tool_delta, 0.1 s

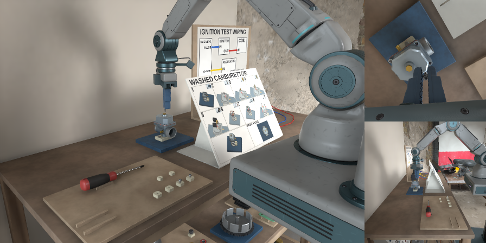R -56 252 1017, 0 100 -1, 29 -1 -96, 7. Base. Camera 407, 0 30 96, 100 0 0

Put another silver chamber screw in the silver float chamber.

R537494505501500528493 B500500500
